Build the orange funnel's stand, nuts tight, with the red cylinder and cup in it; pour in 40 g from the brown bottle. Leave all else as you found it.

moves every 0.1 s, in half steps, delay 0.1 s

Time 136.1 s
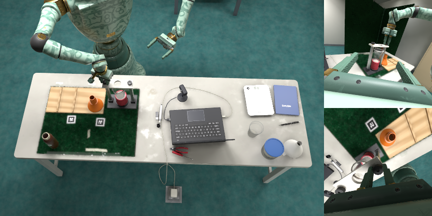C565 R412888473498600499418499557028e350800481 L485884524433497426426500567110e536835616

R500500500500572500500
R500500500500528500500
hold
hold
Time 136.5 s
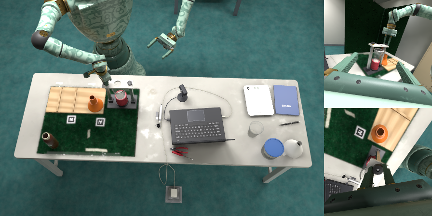C565 R412888472497600499440499580026e351798482 L485884524433497426426500567110e536835616

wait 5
R499500502500502500514
hold
hold
hold
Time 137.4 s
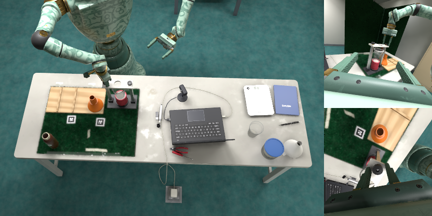C565 R412888472497600499440499580040e351798482 L485884524433497426426500567110e536835616

R500488500
R500468500
R488458493496486500503
R471462479487464499500
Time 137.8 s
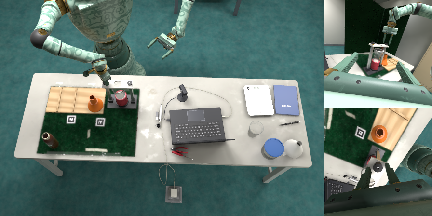C565 R411882472498600498437500578040e349794483 L485884524433497426426500567110e536835616

R455478466478446499506e443490507
R446496458472432500500e433506506
R441506458469426506503e418534502
R441508458467424509500e408556504
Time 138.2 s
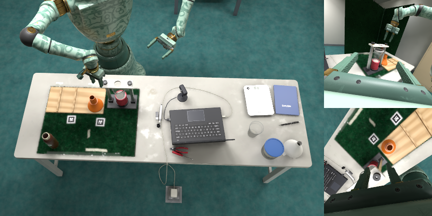C565 R400880464502598479408510538049e334797484 L485884524433497426426500567110e536836616

R442510461468426512504
R442512465470428517500
R446514470467428523504e431542521 Le500502500
R448514473466430524500e433548525
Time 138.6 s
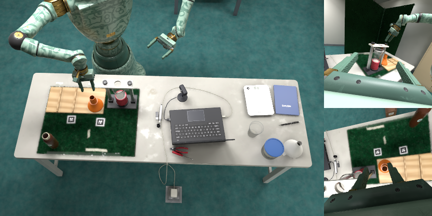C565 R387883456507591459402499480057e317807487 L485884524433497426426500567110e536835616

R449516476465432529504
R452518480464432532500e444542530
R456518484463434534504e447538532
R458518488462438536500e451536534
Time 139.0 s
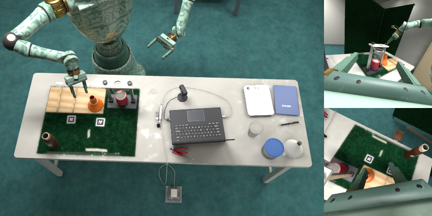C565 R377887451512580442428467439065e304816494 L485884524433497426426500567110e536836616

R463520493462438538504e454536536
R465522497461440540500e458536538
R469524501460440539504e462530538
R474526506459442541500e466526536
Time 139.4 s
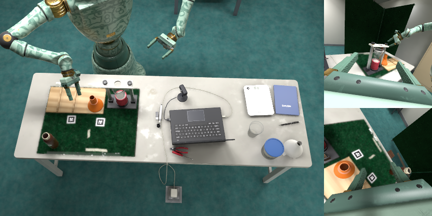C565 R369892451520567428476432430073e295823502 L485884524433497426426500567110e536835616

R479530509459444544505e474524529
R484532512459444544500e482522524
R488534516458446545504
R493538521457448547500
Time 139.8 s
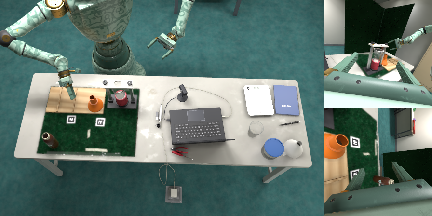C565 R365900453532553421530416455082e290828507 L485884524433497426426500567110e536836616

R500540525457450547500
R502544529456452549500e508530498
R508546530452456549500e516540493
R512550532450458548500
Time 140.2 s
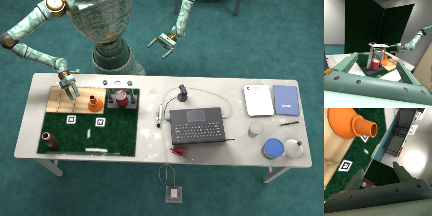C565 R366909459543541420570428501082e293835506 L485884524433497426426500567110e536835616

R520552534447458546503
R523554536443460541500e537564487
R526554535440462537500e544572490
R530556537437464531500e555576492
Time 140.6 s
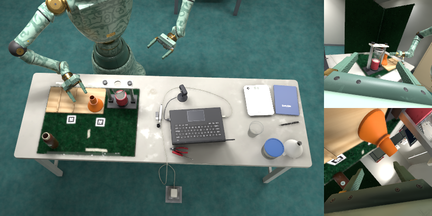C565 R371921467558523422580466549085e301848503 L485884524433497426426500567110e536835616

R531550535442466522500
R526540531452474516500
R517526519469484510500
R507510508486492504500
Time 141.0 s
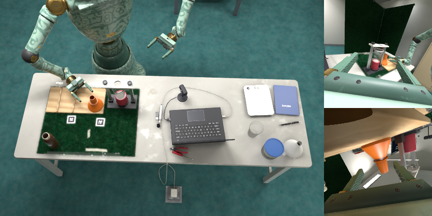C565 R377930474572504430570499572085e311861503 L485884524433497426426500567110e536835616

hold
hold
hold
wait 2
R499500497
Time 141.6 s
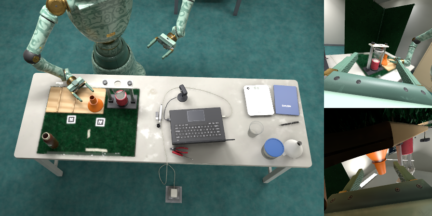C565 R377930474573504431569500573085e311861503 L485884524433497426426500567110e536835616

hold
hold
hold
R514502492500500500497
R531506478500500500486
